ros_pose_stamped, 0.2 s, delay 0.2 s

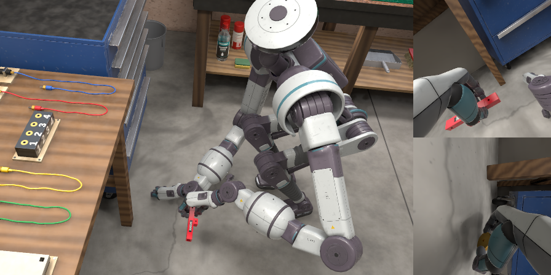R 631 -135 17, 5 -79 -61, 100 7 0, 23, tips 25 28 133, 25 88 135, 9 55 84. L 556 198 277, 16 -5 -99, -95 25 -17, 16, tips 21 -40 152, 30 -76 154, 5 -76 153. Base. Camera 801 1134 1734, -20 -67 -72, -97 21 7
right_pose: {position: {x: 0.6314, y: -0.1352, z: 0.0169}, orientation: {x: 0.613, y: 0.655, z: -0.302, w: 0.321}}
right_gripper: {position: 0.0233}
right_thumb: {thumb_x: 0.0253, thumb_y: 0.0279, thumb_z: 0.1333}
right_index: {index_x: 0.0249, index_y: 0.0882, index_z: 0.1353}
right_middle: {middle_x: 0.0087, middle_y: 0.0551, middle_z: 0.0835}
left_pose: {position: {x: 0.5560, y: 0.1982, z: 0.2765}, orientation: {x: -0.607, y: 0.790, z: -0.069, w: 0.048}}
left_gripper: {position: 0.0160}
left_thumb: {thumb_x: 0.0209, thumb_y: -0.0395, thumb_z: 0.1525}
left_index: {index_x: 0.0298, index_y: -0.0755, index_z: 0.1543}
left_middle: {middle_x: 0.0052, middle_y: -0.0764, middle_z: 0.1534}
base: {forward: 0.0000, left: 0.0000, turn_left: 0.000}

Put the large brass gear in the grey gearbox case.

right_pose: {position: {x: 0.6309, y: -0.1307, z: 0.0119}, orientation: {x: 0.611, y: 0.653, z: -0.307, w: 0.326}}
right_gripper: {position: 0.0208}
right_thumb: {thumb_x: 0.0256, thumb_y: 0.0301, thumb_z: 0.1325}
right_index: {index_x: 0.0249, index_y: 0.0866, index_z: 0.1346}
right_middle: {middle_x: 0.0087, middle_y: 0.0541, middle_z: 0.0849}
left_pose: {position: {x: 0.5560, y: 0.1983, z: 0.2771}, orientation: {x: -0.607, y: 0.790, z: -0.069, w: 0.049}}
left_gripper: {position: 0.0012}
left_thumb: {thumb_x: 0.0228, thumb_y: -0.0662, thumb_z: 0.1426}
left_index: {index_x: 0.0293, index_y: -0.0595, index_z: 0.1480}
left_middle: {middle_x: 0.0064, middle_y: -0.0652, middle_z: 0.1486}
